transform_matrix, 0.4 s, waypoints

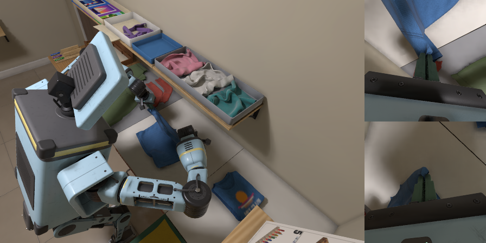R 538 -251 898, 35 0 -94, -58 -79 -22, 3. L 537 161 896, 35 0 -94, -58 79 -21, 3. Base. Camera 63 -659 1831, 44 49 -75, 77 -64 3
right matrix: 0.736 -0.580 0.350 0.538 -0.619 -0.786 -0.001 -0.251 0.275 -0.216 -0.937 0.898; gripper: 0.003
left matrix: -0.739 -0.578 0.346 0.537 -0.615 0.789 0.003 0.161 -0.274 -0.211 -0.938 0.896; gripper: 0.003
base: 0.000 0.000 0.000

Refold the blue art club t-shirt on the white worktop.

right matrix: 0.765 -0.596 0.242 0.588 -0.614 -0.789 -0.003 -0.249 0.193 -0.147 -0.970 0.799; gripper: 0.001
left matrix: -0.763 -0.598 0.245 0.587 -0.616 0.788 0.004 0.165 -0.196 -0.148 -0.969 0.798; gripper: 0.001
